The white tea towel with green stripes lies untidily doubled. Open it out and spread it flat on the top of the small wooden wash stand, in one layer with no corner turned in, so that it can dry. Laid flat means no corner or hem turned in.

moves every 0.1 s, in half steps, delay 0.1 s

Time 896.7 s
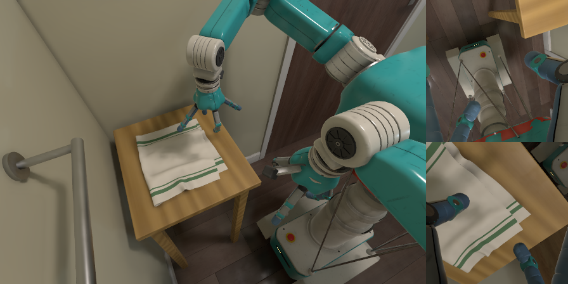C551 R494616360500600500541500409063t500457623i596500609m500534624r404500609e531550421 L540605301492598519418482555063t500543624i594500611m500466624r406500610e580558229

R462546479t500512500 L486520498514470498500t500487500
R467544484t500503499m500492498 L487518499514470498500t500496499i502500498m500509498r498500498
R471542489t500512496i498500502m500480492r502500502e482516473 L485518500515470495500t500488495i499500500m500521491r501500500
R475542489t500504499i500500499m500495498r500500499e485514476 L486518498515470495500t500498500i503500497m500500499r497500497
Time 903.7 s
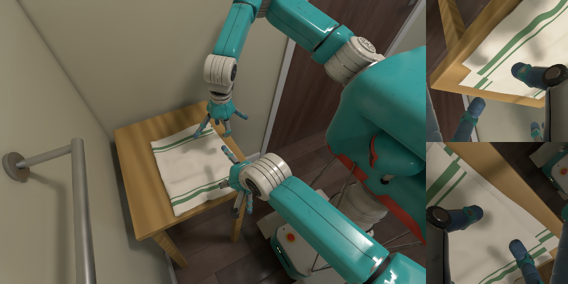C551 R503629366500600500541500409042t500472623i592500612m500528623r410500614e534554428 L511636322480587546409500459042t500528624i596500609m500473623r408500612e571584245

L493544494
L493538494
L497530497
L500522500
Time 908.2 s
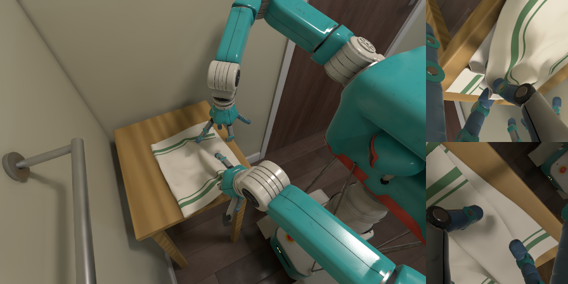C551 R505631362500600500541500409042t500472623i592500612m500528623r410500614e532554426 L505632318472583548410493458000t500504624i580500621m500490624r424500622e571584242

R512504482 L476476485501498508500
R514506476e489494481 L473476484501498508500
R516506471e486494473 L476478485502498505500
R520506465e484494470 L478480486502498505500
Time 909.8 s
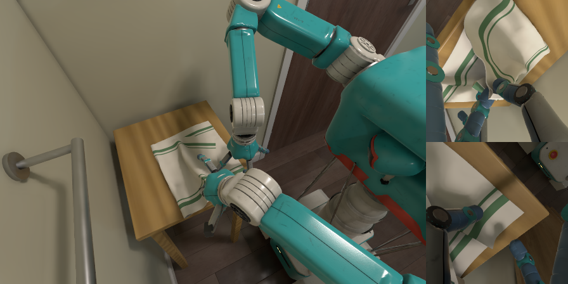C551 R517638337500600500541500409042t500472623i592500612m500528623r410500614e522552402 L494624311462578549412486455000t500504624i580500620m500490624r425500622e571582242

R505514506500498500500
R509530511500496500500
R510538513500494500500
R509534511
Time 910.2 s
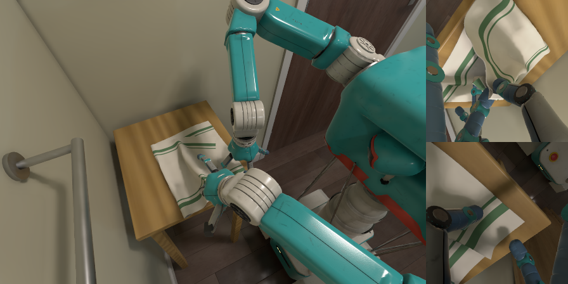C551 R518642338500600500542500409042t500472623i592500612m500528623r410500614e521554403 L493624311462578549412485455000t500504624i580500620m500490624r425500622e571582242

R506528508
R503520503
R503514501
R500508500
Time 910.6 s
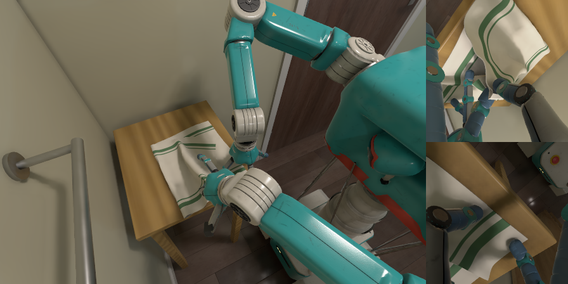C551 R519648339500600500544500410042t500472623i592500612m500527623r410500614e520558402 L494624311462578549412485455000t500504624i580500620m500490624r425500622e571582242

hold
Rt500502500m500497500r494500495
R501508502t500506499i502500498m500492498r496500497
Rt500509497i499500501m500486496r499500499
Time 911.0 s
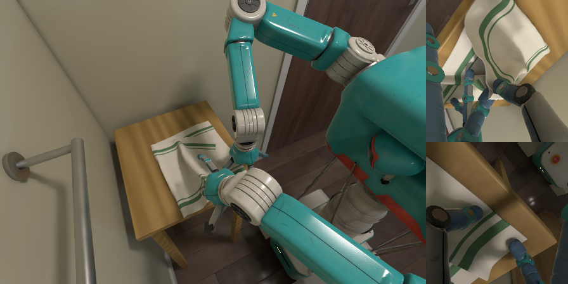C551 R519648339500600500544500410040t500473622i592500612m500526622r408500612e520558402 L494624311462578549412485455000t500504624i580500620m500490624r425500622e571582242

Rt500510497i497500503m500487495r504500503
R501502502t500515494m500479490
R503496501t500521489i497500502m500472482r505500504
Rt500519489i497500502m500475483r506500504
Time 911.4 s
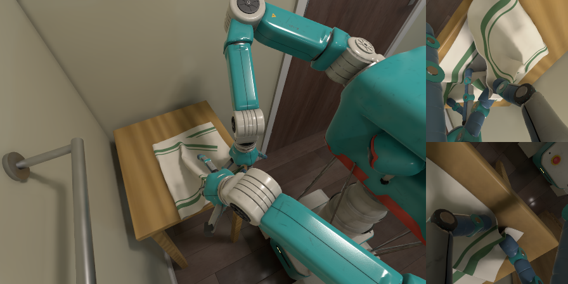C551 R519649339500600500544500410009t500486618i589500615m500509615r410500614e519558402 L493624311462578549412486455000t500504624i580500620m500490624r425500622e571582242

Rt500514492i496500503m500483489
R500496500i495500503
Rt500515491m500483488r504500502
Rt500517490i498500501m500481487r505500503
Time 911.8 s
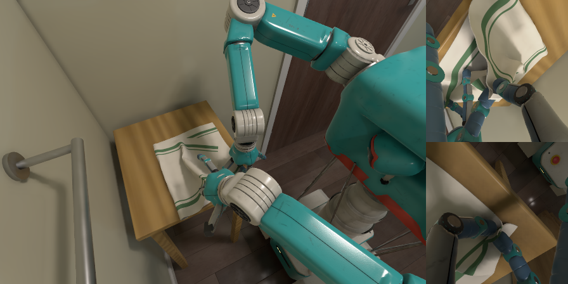C551 R519649339500600500544500410000t500490618i584500618m500503614r416500618e519558402 L493624311462578549412485455000t500504624i580500620m500490624r425500622e571582242

Rt500519489i497500501m500480486r505500503
Rt500520488i496500502m500478485r505500502
Rt500522486m500477483r503500501
Rt500523485i495500502m500475481r502500501
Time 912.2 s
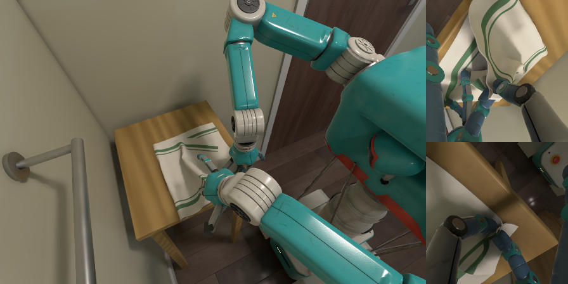C551 R519648339500600500544500410000t500490620i580500620m500503616r422500621e519558402 L494624311462578549412485455000t500504624i580500620m500490624r425500622e571582242

Rt500524483m500475479r502500501
Rt500524482m500474478
Ri498500501m500473476
Rt500524481
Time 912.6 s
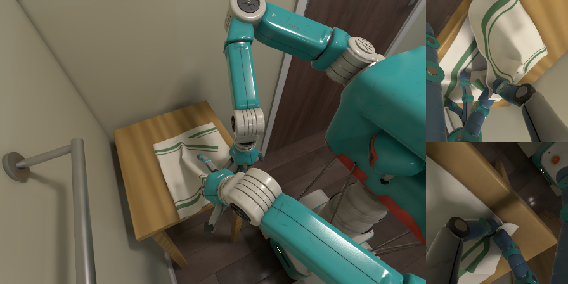C551 R519648339500600500544500410000t500491622i576500621m500504618r424500622e520558402 L494624311462578549412485455000t500504624i580500620m500490624r425500622e571582242

hold
Rr501500500
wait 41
R501482506502496504500 L501484497494506505500
R500466511501494506500 L500468496486512513500
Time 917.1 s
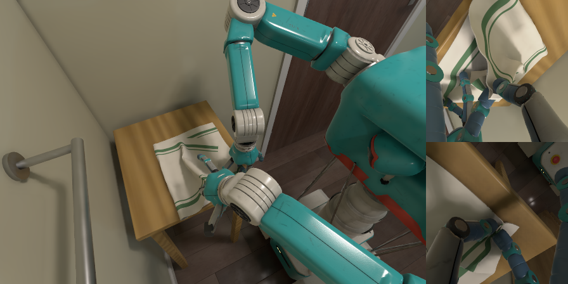C551 R519648339500600500544500410000t500491622i575500622m500504618r425500622e520558402 L494624311462579549412485456000t500504624i581500620m500490624r425500622e571582242

R503452512501492508500e516468517 L500458496483516516500
R502446514502492510500 L503456497481516517500
R500442515505492511500 L502452495480518520500
R497440519505490511500 L499450494480520520500
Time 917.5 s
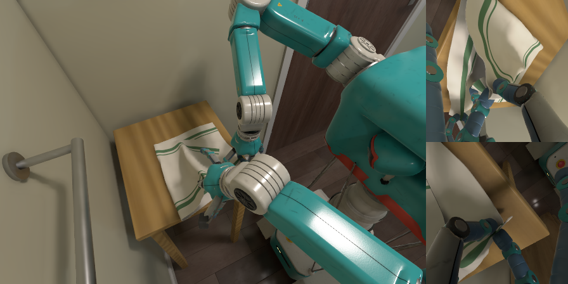C551 R519638342493600502549505413000t500491622i575500622m500503618r425500622e523552406 L493615310458580543410469469000t500504624i581500620m500490624r425500622e572576242

R492440521506490513500 L499448492478522519500
R487438525507490516500 L499446494476522519500
R478434534511488519500 L501446493476522519500
R468430541514486522500e531472535 L500446491474522520500
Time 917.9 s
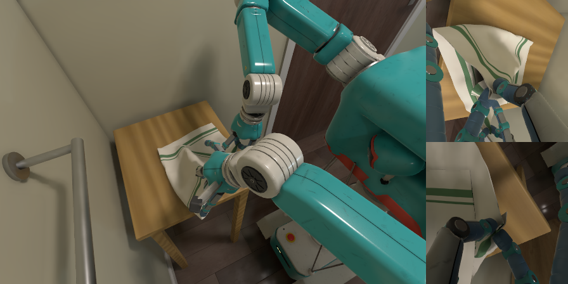C551 R516625347482598506554515417000t500491622i575500622m500503618r425500622e528547411 L492604308453580537412453491000t500504624i581500620m500490624r425500622e573568242

R459428546516484526500e532476532 L499448492474522520500
R452428550518484527500e531484535 L499452494475522518500
R448430551518486527500e529490535 L500454491475520518500
R447432552518486527500 L500456491475520518500
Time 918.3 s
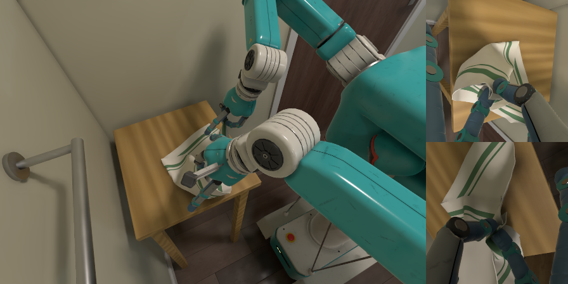C551 R506610358463592514559535427000t500491622i575500622m500503618r425500622e534542419 L492594306447579530420441515000t500504624i582500620m500490624r425500622e574561243

R446438550520486526500 L500460491474520516500
R445444549519486524500 L499466492475518513500
R449452542518486521500 L498468490475518513500
R453458536514486518500 L500468491475520513500
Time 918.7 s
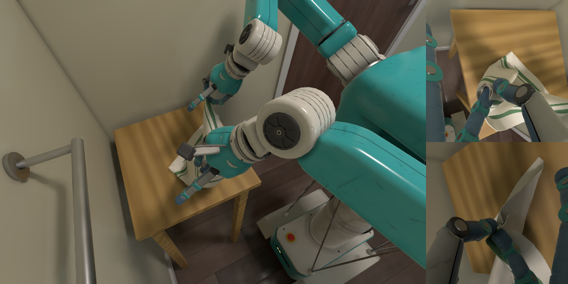C551 R493597368445581521558555440000t500491622i575500622m500503618r425500622e540542426 L491586303442578523431438537000t500504624i582500620m500490624r425500622e576556244

R450462531514488516500 L501468488473520514500
R448466530513488514500 L500470489473520514500
R445468529515486513500 L500472489473520512500
R444470527515486513500 L500470489473518512500
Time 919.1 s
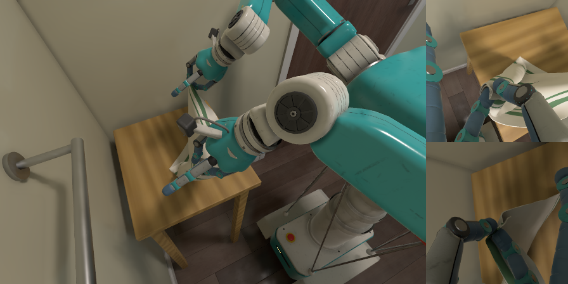C551 R482589375435572523557567452000t500491622i575500622m500503618r425500622e542544431 L491580301438576517445441559000t500504624i582500620m500490624r425500622e577552245

R443470523515488513500 L500470489473518512500
R440472522515488513500e500498500 L500472489472518510500
R442474522514488511500 L500474489474518510500
R444474521513488510500 L501476488474516510500
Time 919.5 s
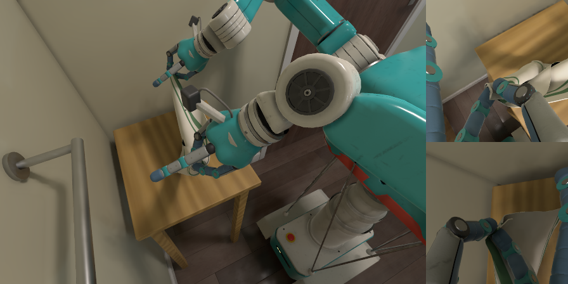C551 R468583380426563524555576465000t500491622i575500622m500503618r425500622e542545432 L490574298433574510459452577000t500504624i582500619m500490624r425500622e579548245

R446478517513490510500 L501478488475514509500
R448478516511490510500 L500478491477514508500
R455480516511492510500 L500480491479514507500
R458482514510492509500 L501480493481512506500
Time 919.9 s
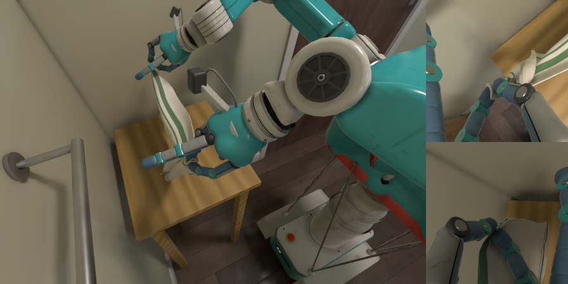C551 R456579384421556523551583476000t500491622i575500622m500503618r425500622e541546431 L490570295430571505471465589000t500504624i582500619m500490624r425500622e580545245

R465484511510494507500 L499482494483510505500
R474486510507496506500 L500486496486508504500
R485490506 L501492497492504501500
R497494503501498502500
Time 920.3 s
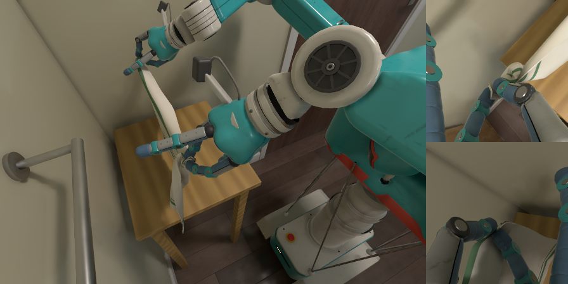C551 R449576386417551523548586484000t500491622i575500622m500503618r425500622e540546430 L490567294428569502478474594000t500504624i582500619m500490624r425500622e581543246

L503496501
hold
hold
Rm500474477
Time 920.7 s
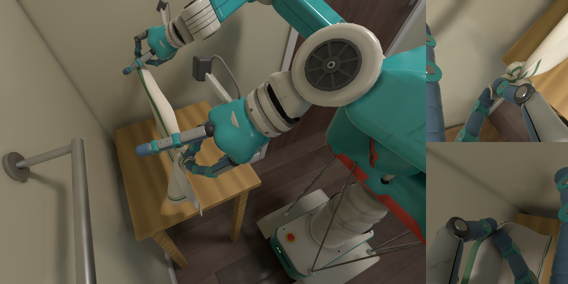C551 R448576386417551523548586484000t500491622i575500622m500503618r425500622e540546430 L490567294428569502478475594000t500504624i582500619m500490624r425500622e581543246

hold
hold
hold
hold
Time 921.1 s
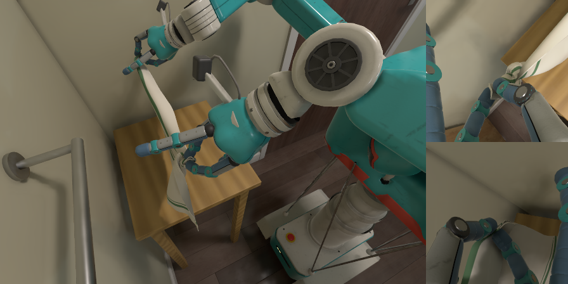C551 R448576386417551523548586484000t500491622i575500622m500503618r425500622e540546430 L490567294428569502478475594000t500504624i583500619m500490624r425500622e581543246

hold
hold
hold
hold
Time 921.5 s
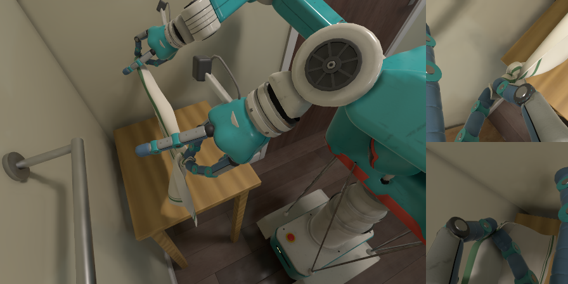C551 R448576386417551523548586484000t500491622i575500622m500503618r425500622e540546430 L490567294428569502478475594000t500504624i583500619m500490624r425500622e581543246

hold
hold
hold
hold
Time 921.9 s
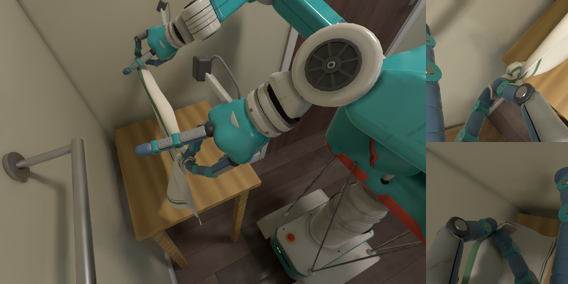C551 R448576386417551523548586484000t500491622i575500622m500503618r425500622e540546430 L490567294428569502478475594000t500504624i583500619m500490624r425500622e581543246

hold
hold
hold
hold
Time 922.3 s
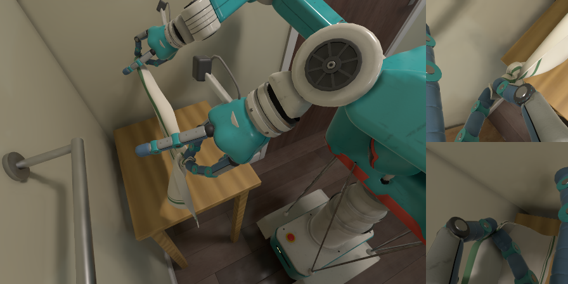C551 R448576386417551523548586484000t500491622i575500622m500503618r425500622e540546430 L490567294428569502478475594000t500504624i583500619m500490624r425500622e581543246

hold
hold
hold
hold
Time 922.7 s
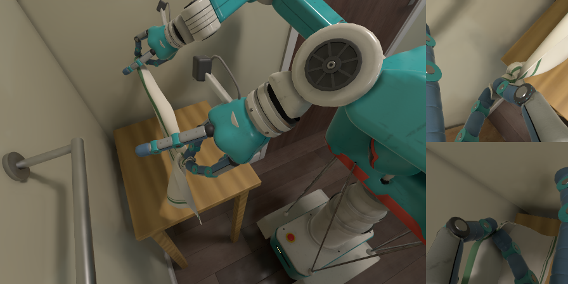C551 R448576386417551523548586484000t500491622i575500622m500503618r425500622e540546430 L490567294428569502478475594000t500504624i583500619m500490624r425500622e581543246

hold
hold
hold
hold
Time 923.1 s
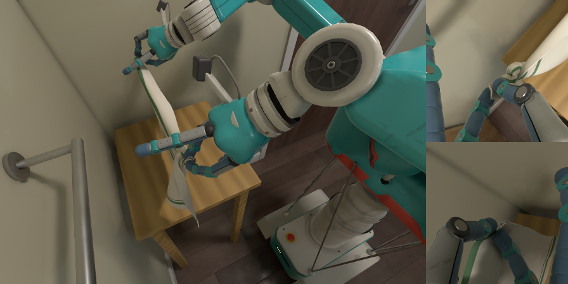C551 R448576386417551523548586484000t500491622i575500622m500503618r425500622e540546430 L490567294428569502478475594000t500504624i583500619m500490624r425500622e581543246

hold
hold
hold
hold
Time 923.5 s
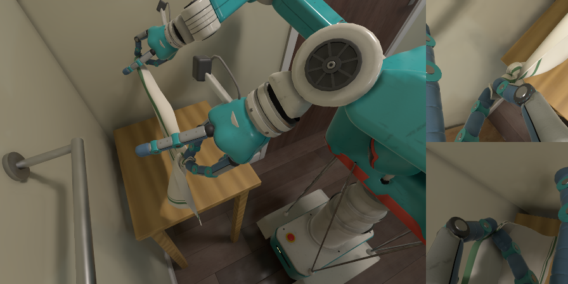C551 R448576386417551523548586484000t500491622i575500622m500503618r425500622e540546430 L490567294428569502478475594000t500504624i583500619m500490624r425500622e581543246

hold
hold
hold
hold
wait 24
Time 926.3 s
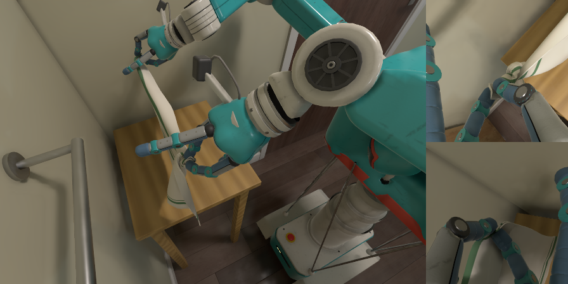C551 R448576386417551523548586484000t500491622i575500622m500503618r425500622e540546430 L490567294428569502478475594000t500504624i583500619m500490624r425500622e581543246

hold
hold
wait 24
R503516503 L504514500
R504536505 L505532502
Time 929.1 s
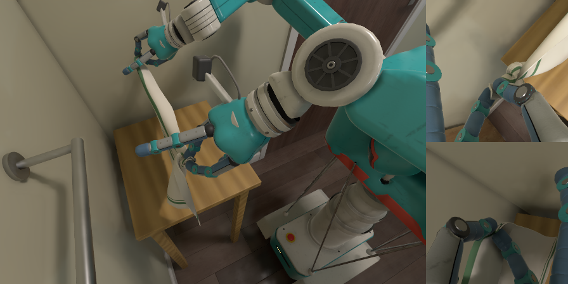C551 R448576386417551523548586484000t500491622i575500622m500503618r425500622e540546430 L490567294428569502478475594000t500504624i583500619m500490624r425500622e581543246

R505552506 L506546504
R507554506 L508550503
R510554507e500508504 L511550504
R511554506 L513550505
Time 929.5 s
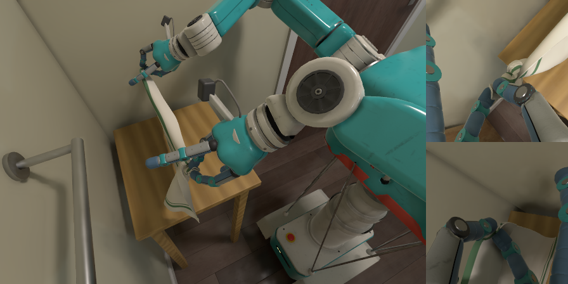C551 R449586387417551523548586484000t500491622i575500622m500503618r425500622e539549431 L491577294428569502478475594000t500504624i583500619m500490624r425500622e580546243

R517550508499502498500 L518550507499500498500
R525550513499504492500 L526550510500502496500
R533546516498506486500 L538550516500502491500
R541546519496508482500 L546550521500502489500
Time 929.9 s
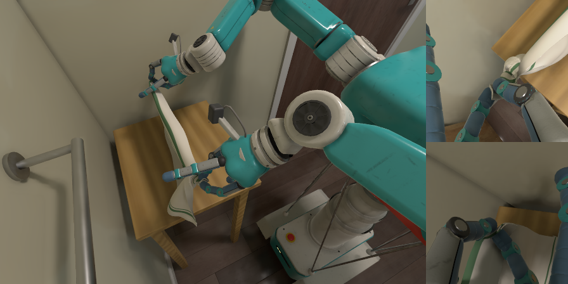C551 R453598389419553524550585483000t500491622i575500622m500503618r425500622e539551432 L494588296429570502478475594000t500504624i583500619m500490624r425500622e579549240

R548544520497510477500 L554550524499502487500
R553544525498512475500 L559550524499502483500
R554542524498514475500 L562550525501504482500e498504501
R557540525498514475500 L562550527501504482500
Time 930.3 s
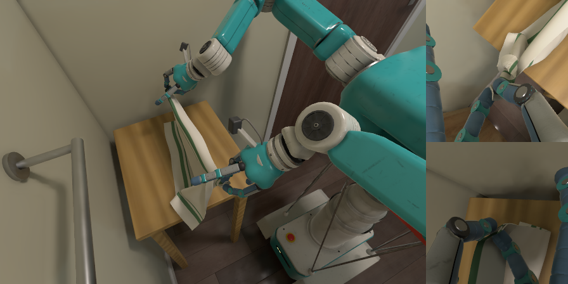C551 R463609394430566528561575477000t500491622i575500622m500503618r425500622e541553435 L505600301436577503477477595000t500504624i583500619m500490624r425500622e579551239

R554538524497514479500 L561548528500504485500
R552538523498514481500 L558548527500504485500
R549540522500514485500 L554548524500502485500
R549540522503512488500 L552548523501502487500
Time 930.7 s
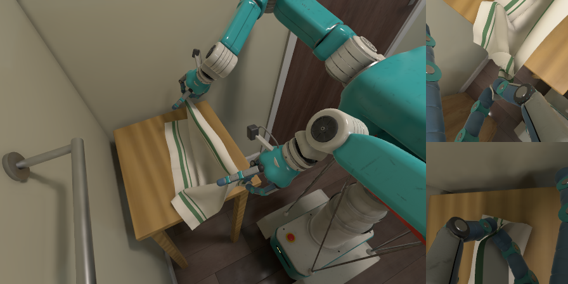C551 R475619399445576533570564469000t500491622i575500622m500503618r425500622e543555438 L518611307445584505478480595000t500504624i583500619m500490624r425500622e578553240

R552540523504514489500 L552550523501502487500
R553540525502514490500 L554552522501502487500
R553540525502514490500 L554552524499504487500
R553538525503514492500 L554550524499504487500
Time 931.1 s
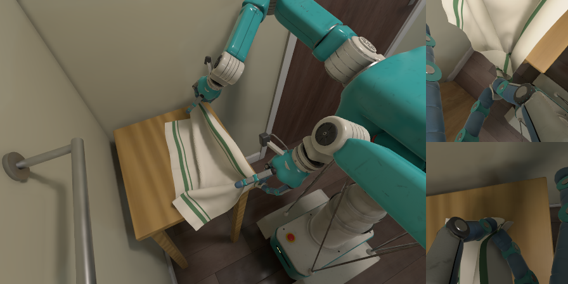C551 R486628404455580540572559463000t500491622i575500622m500503618r425500622e544557440 L530623312454589506477481596000t500504624i583500619m500490624r425500622e576557242

R551536521504514494500 L552548523501502488500
R549534522504514494500 L549546522501502488500
R546532519504514494500 L544542520500502489500
R541528519505512496500 L540536517500502491500
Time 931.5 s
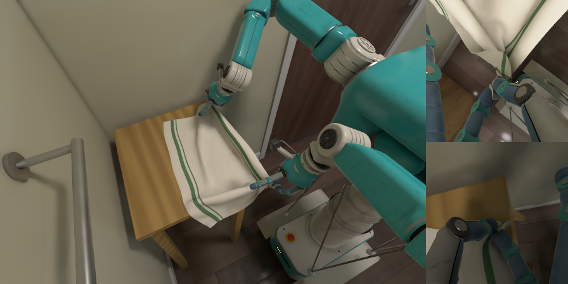C551 R497637409464581546571556457000t500491622i575500622m500503618r425500622e545559442 L541634317462592507478483596000t500504624i583500619m500490624r425500622e573563246

R533522516503510497500 L535530515501502493500
R527518512501508497500 L529524511501502493500
R517510508501504497500 L517514508
hold
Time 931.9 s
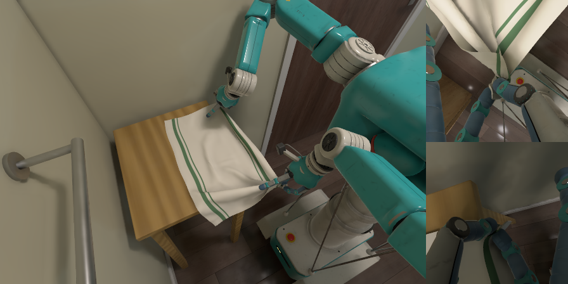C551 R504643412470581551569555453000t500491622i575500622m500503618r425500622e545561442 L549641320468594508478484596000t500504624i583500619m500490624r425500622e572567248

hold
hold
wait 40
R503498501t500522484i502500499m500477481r498500499 Lt500487491i504500498m500519488r498500499
Rt500507493i510500495m500494494r490500495 L504498500t500502497i507500495m500505495r491500496
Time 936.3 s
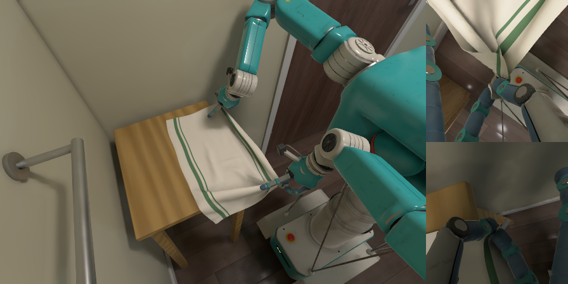C551 R505643413471581551569555453000t500491622i575500622m500503618r425500622e545561442 L549642321468595509478484596000t500504624i583500619m500490624r425500622e572567249

R505498502502500499500t500488500i512500494m500517504r487500493 L505498502t500517499i511500492m500488499r484500491
R505496502504502498500t500482501i515500491m500525505r484500490 L505496502t500520500i508500494m500482500r485500491
R507496501504502500500t500480502i512500492m500529506r487500491 L505494502t500523500i506500495m500479501r489500492
R507492501504502500500t500488502i509500493m500517504r490500493 L505492502t500513500i505500496m500487501r491500493
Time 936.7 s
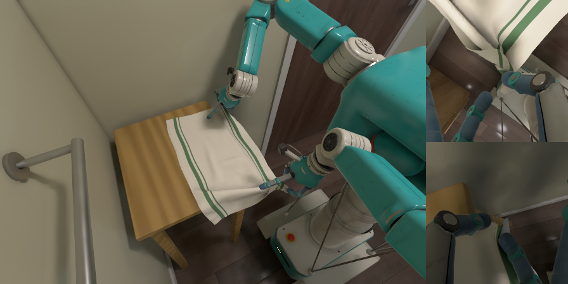C551 R506643413471580553569555453025t500479622i588500615m500517621r411500614e544561442 L550642321468595509478484596025t500519623i592500612m500481623r411500614e572567249

R507490501505502498500t500497500i507500494m500507501 L506490504t500506499m500495500
R504484500506502495500 L508486503t500501500m500499500
R502476495506502493500t500501500 L506478499e504480500
R502466490505502491500i503500497r499500499 L504470494
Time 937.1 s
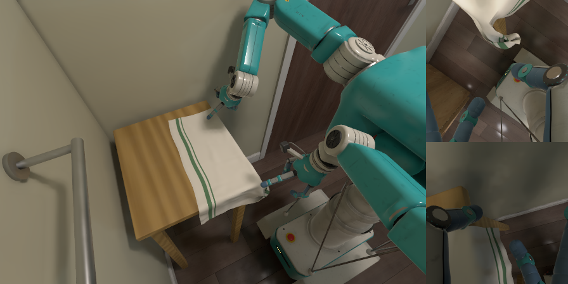C551 R507641413474578556570556455043t500472623i594500611m500528623r405500609e543560441 L551640321468595508478484596043t500528623i596500609m500472623r404500609e572566249

R504458485505502487500 L502464490501500497500
R504452479507502486500 L502458484500500496500
R502460475505500487500i503500497 L503458481500500496500
R501470473504498489500 L504458481500500496500
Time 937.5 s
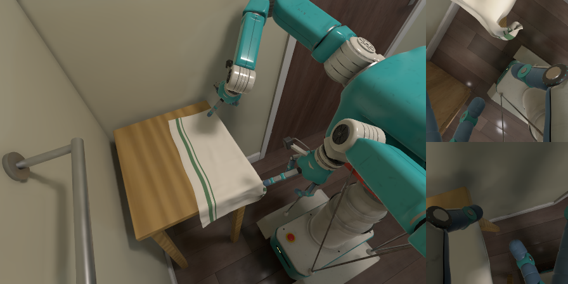C551 R507632409482578560574551456043t500472623i594500610m500528623r405500610e542558438 L551632318470595509478484596043t500528623i596500609m500472623r404500609e574561246

R498484470500498491500 L500464476502502495500
R493496464495496494500 L495466469502502495500
R489504455486494493500 L489468461501500493500
R484506448481494491500 L485468456503500492500
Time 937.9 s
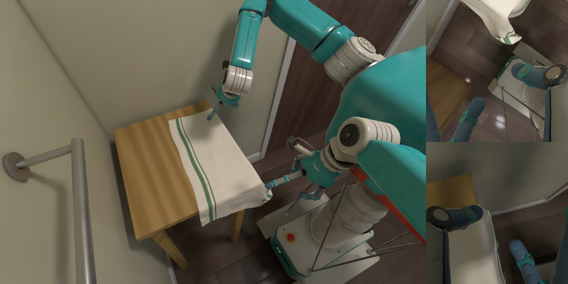C551 R507630402485580558578545457043t500472623i594500610m500528623r405500610e537556433 L551625312474596510478484596043t500528623i596500609m500472623r404500609e576558239

R477508443475492489500 L482470449502500490500
R472510436471492489500 L477470443502500490500
R471512434468490488500 L474472442502500490500
R469514435466490489500 L471472440502502490500
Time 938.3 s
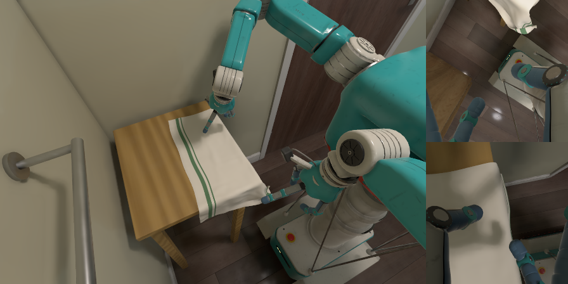C551 R501633388490591541584530455043t500472623i594500610m500528623r405500610e534555429 L546619301481597512477483596043t500528623i596500609m500472623r404500609e580558229

R467514436466490489500 L471474440502502490500
R469512439466490489500 L472476442503500492500
R472510442467492490500 L475478448503500492500
R475510448471492493500 L477478453503500492500
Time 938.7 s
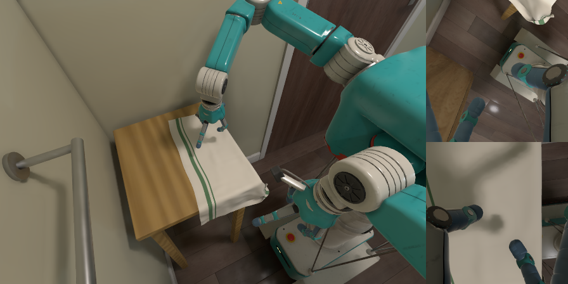C551 R494636374496599517589511456043t500472623i594500610m500528623r405500610e530557425 L540614288488598515477483596043t500528623i596500609m500472623r404500609e584559220

R479508457476492495500 L480482461501500493500
R484506468481494496500 L486486469500500496500
R492502482 L493490484
hold
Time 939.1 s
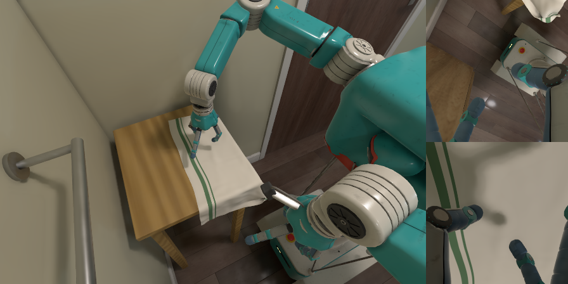C551 R490638364500600500591500459043t500472623i594500610m500528623r405500610e527560422 L536611280493598516476483596043t500528623i596500609m500472623r404500609e586560216

hold
hold
Rt500496501m500504501r498500498
Rt500476504i506500495m500524504r496500496
Rt500447495i509500491m500553495r493500492
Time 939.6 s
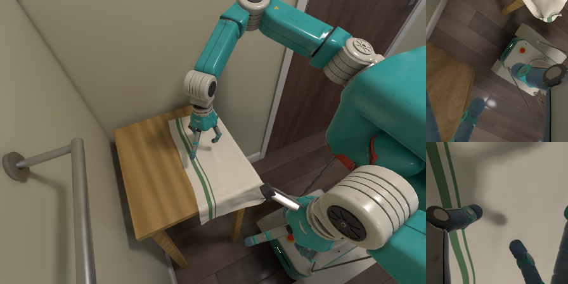C551 R490639364500600500591500459046t500470624i594500610m500530624r405500609e527561422 L536611280493598516476483596043t500528623i596500609m500472623r404500609e586560216

Rt500436481i510500489m500565482r491500490
Rt500446473m500555474r491500490
Rm500534475r493500492
Rt500487487
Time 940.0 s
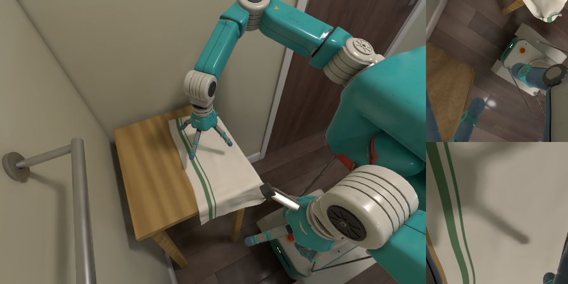C551 R490639364500600500591500459126t500403607i602500602m500595610r399500604e527560422 L536611280493598516476483596043t500528623i596500609m500472623r404500609e586560216

hold
hold
R503512501
R503528501
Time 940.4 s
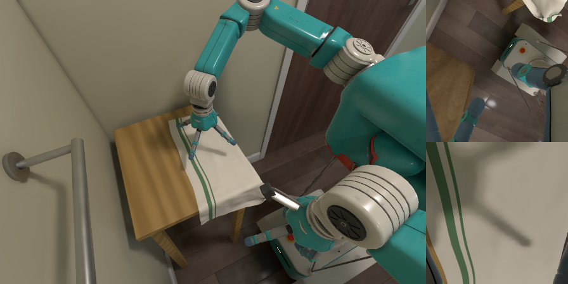C551 R490639364500600500591500459126t500397602i602500602m500602602r397500602e527560422 L536611280493598516476483596043t500528623i596500609m500472623r404500609e586560216

R501540502
R501544502e491510491
R502540499
R502532499
